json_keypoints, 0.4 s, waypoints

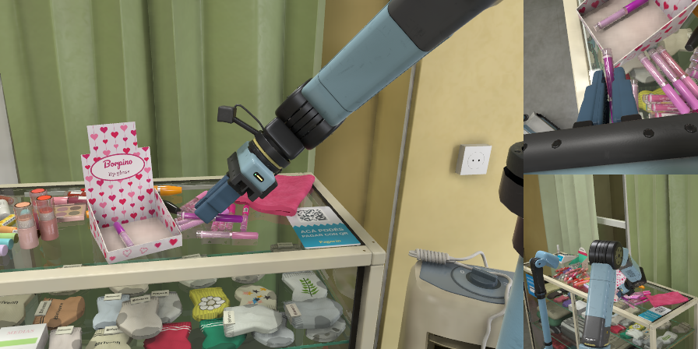R 261 672 1045, -44 56 -70, 75 66 5, 11. Camera -214 253 1324, 79 52 -33, 56 -83 3
{"arm": {"points": [314.5, 604.9, 1129.2, 249.6, 662.0, 1044.5, 272.7, 682.4, 1046.2]}}

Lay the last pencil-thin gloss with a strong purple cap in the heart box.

{"arm": {"points": [281.2, 597.8, 1145.5, 245.1, 687.1, 1073.3, 264.2, 693.0, 1073.7]}}
